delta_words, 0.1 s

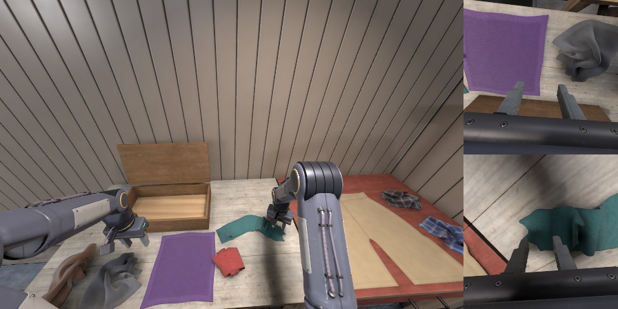R 235 733 440, 9 99 -4, -87 10 48, 36. L -338 575 282, 1 100 0, -100 1 -7, 51. Base. Camera 796, 0 56 83, 100 0 0

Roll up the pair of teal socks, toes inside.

R right 4 down 15 near 3 tipaway 1 tipleft 2 close 3 L right 0 B500500500
